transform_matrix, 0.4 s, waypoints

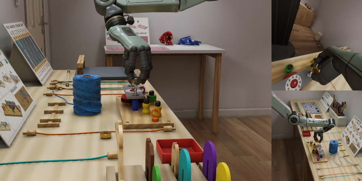R 597 135 119, 0 0 -100, -73 68 0, 20, tips 19 37 148, 31 75 150, 8 76 150, -13 52 67. Camera 514 1228 318, 7 -97 -21, -100 -8 1
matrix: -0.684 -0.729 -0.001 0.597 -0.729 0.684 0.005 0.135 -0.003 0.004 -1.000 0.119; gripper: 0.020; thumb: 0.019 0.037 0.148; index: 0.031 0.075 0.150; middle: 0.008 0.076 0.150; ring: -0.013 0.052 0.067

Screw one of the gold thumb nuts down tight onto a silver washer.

matrix: -0.670 -0.742 -0.002 0.598 -0.742 0.670 0.004 0.129 -0.001 0.004 -1.000 0.107; gripper: 0.005; thumb: 0.021 0.054 0.143; index: 0.030 0.068 0.147; middle: 0.008 0.067 0.146; ring: -0.013 0.051 0.067
